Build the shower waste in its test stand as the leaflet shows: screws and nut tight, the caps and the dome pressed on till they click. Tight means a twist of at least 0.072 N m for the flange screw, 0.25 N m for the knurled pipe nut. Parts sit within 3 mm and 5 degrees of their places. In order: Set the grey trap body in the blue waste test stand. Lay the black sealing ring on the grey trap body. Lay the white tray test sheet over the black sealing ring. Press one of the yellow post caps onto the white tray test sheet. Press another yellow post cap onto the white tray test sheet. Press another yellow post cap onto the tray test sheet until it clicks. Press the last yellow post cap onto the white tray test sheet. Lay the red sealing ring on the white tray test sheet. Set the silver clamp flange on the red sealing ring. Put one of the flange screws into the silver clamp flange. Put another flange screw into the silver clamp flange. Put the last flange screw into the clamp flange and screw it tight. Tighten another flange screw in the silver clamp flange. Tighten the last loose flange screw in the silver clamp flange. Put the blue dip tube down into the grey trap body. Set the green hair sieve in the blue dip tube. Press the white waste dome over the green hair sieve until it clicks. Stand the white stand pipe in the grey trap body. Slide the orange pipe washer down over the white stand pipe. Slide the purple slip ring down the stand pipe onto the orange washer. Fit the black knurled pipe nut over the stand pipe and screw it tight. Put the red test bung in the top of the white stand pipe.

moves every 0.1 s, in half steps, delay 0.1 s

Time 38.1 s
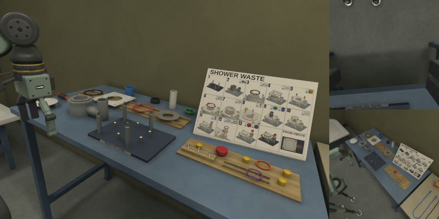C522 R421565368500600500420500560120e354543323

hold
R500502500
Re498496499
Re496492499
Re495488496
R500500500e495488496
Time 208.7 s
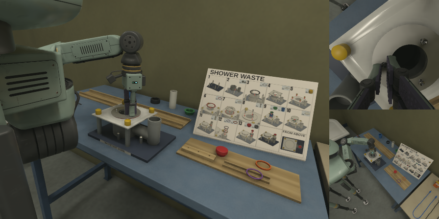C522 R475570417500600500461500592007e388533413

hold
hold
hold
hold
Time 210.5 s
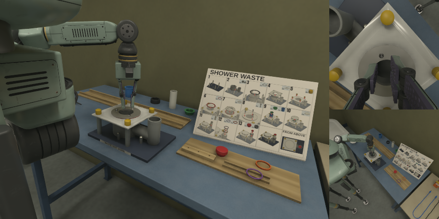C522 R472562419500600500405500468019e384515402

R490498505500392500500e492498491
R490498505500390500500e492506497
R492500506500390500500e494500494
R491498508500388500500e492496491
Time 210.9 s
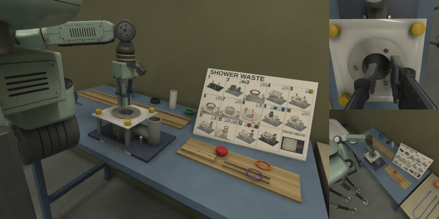C522 R470561420500600500455500411019e383515401

R490500505500388500500e493504496
R490500505500390500500e492502493
R490500505500392500500e492498491
R490500505500392500500e492506497
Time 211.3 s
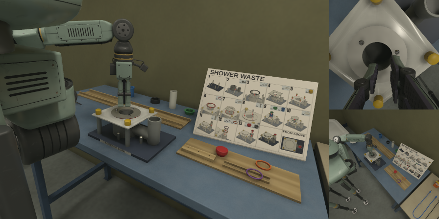C522 R467561422500600500541500409019e381515399

R490500505500390500500e494500494
R489502507500390500500e494498492
R490502505500390500500e493506496
R490502505500388500500e494502494
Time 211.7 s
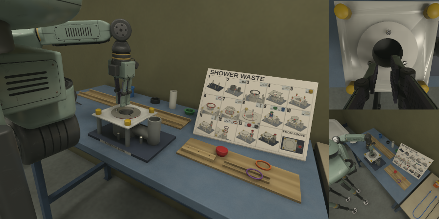C522 R465562423500600500594500465019e379516398

R489502507500390500500e494502494
R489502507500392500500e494508498
R490504505500392500500e493504496
R490508505500392500500e494502494
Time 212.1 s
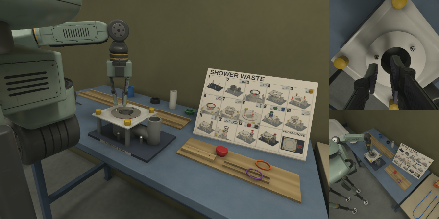C522 R463562424500600500591500542019e378517397

R490510505499392502500e493504496
R490514505500396500500e494502494
R494516504500416500500e496490488
R497520501500436500500e496498494
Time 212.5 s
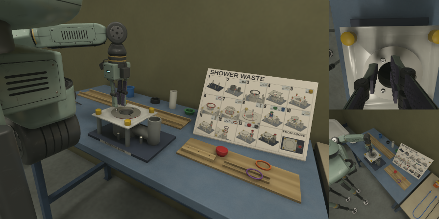C522 R461564425500600500547500588019e377517396

R498522499500464500500e496520507
R500524500e496530513
R500516500e497522509
R501506498
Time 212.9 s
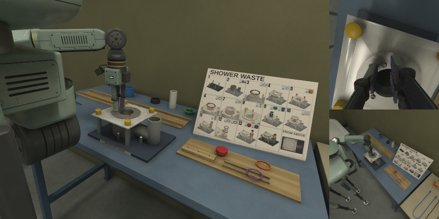C522 R461569425500600500527500596019e376520397

hold
hold
R500502500
R500502500500500500480
hold
